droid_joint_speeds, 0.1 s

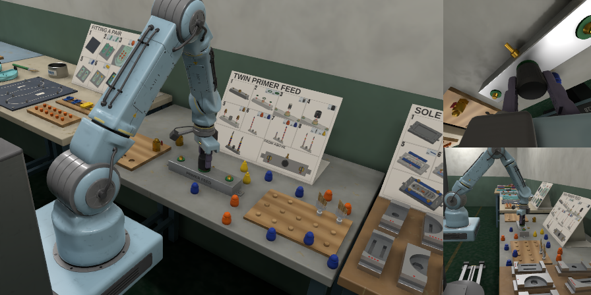R joints 8 36 13 116 -25 34 39, 513 15 69, 0 0 -100, -51 -86 0, 39. Torso joints 507. Base. Camera -341 -562 662, 76 45 -47, 54 -84 7

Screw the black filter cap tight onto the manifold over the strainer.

[-0.13, 0.01, -0.21, -0.06, 0.25, 0.01, 0.51, 0.59, 0.000, 0.000, 0.000, 0.00]
